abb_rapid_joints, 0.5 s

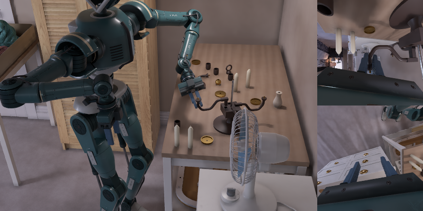R joints 79 95 -75 131 -89 88 -161, 316 -376 1071, 9 2 -100, -29 96 -1, 60. L joints 70 58 -111 126 -11 -33 67, 428 105 959, 65 -56 -51, 74 62 26, 13. Torso joints 484. Base. Camera 1048 -1286 1940, -43 72 -54, 87 49 -3
T_ROB_R: MoveAbsJ [78.6,95.0,-74.8,130.5,-88.7,87.6,-161.1], vmax, fine, tool0;
T_ROB_R: g_MoveTo 60.3;
T_ROB_L: MoveAbsJ [70.2,58.5,-111.4,126.4,-11.2,-32.8,67.2], vmax, fine, tool0;
T_ROB_L: g_MoveTo 13.5;
Set_torso [483.9];
Set_base [0.0,0.0,0.0];

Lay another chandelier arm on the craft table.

T_ROB_L: MoveAbsJ [71.2,58.8,-111.5,127.3,-10.0,-33.3,66.3], vmax, fine, tool0;
T_ROB_L: g_MoveTo 9.2;
Set_base [-0.1,0.1,0.0];
